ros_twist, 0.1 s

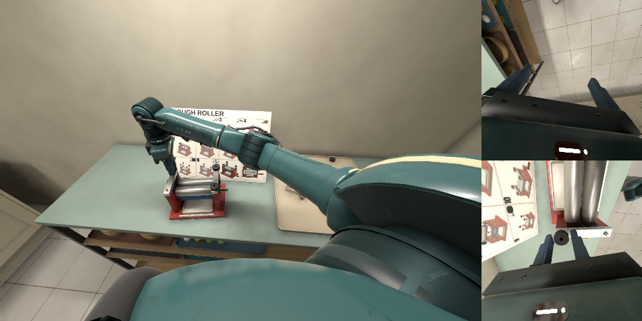R 562 -39 156, 0 0 -100, -96 29 0, 34. L 275 420 253, 0 0 -100, -50 87 0, 110. Base. Head -31 43. Camera 100 -42 560, 62 -38 -69, -52 -86 0

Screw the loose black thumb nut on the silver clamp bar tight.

right_twist: {linear: {x: 0.000, y: -0.003, z: -0.002}, angular: {x: -0.01, y: -0.02, z: 2.02}}
right_gripper: {position: 0.042}
left_twist: {linear: {x: 0.000, y: 0.000, z: 0.000}, angular: {x: 0.00, y: 0.00, z: 0.00}}
left_gripper: {position: 0.110}
cmd_vel: {linear: {x: 0.000, y: 0.000}, angular: {z: 0.00}}
head: {pan: 0.00, tilt: 0.00}
